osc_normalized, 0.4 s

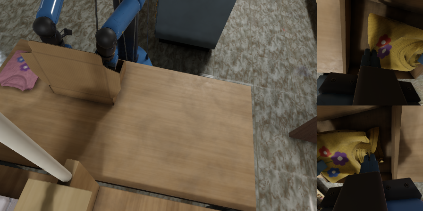R 551 -83 85, 0 20 -98, 1 -98 -20, 3. L 545 77 86, 0 -13 -99, 0 -99 13, 4. Base. Camera 1125 348 901, -50 0 -87, -17 98 10

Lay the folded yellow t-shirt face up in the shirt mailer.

[0.002, 0.009, -0.018, 0.000, 0.000, 0.000, 0.99, -0.005, 0.011, -0.016, 0.000, 0.000, 0.000, 0.94, 0.000, 0.000, 0.000]
